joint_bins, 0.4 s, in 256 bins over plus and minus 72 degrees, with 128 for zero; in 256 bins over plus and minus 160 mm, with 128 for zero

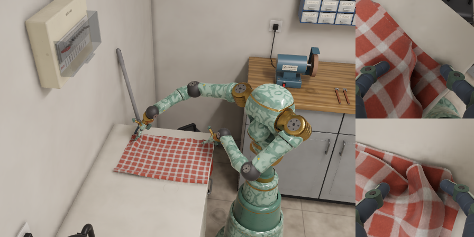R joints 65 70 -80 65 -110 41 -57, 460 -512 927, 49 -26 -83, -47 -88 0, 44, tips 0 -28 97, 0 27 97. L joints 50 -6 -94 103 34 -56 110, 176 -258 924, 0 -72 -70, -100 0 0, 44, tips 0 28 96, 0 -27 97. Torso joints 438. Camera 1179 923 2169, -46 -67 -58, -82 57 -1

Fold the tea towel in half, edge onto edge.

133 132 130 134 128 136 128 136 128 128 128 128 128 128 134 127 131 134 132 122 132 135 128 128 128 128 128 128 129
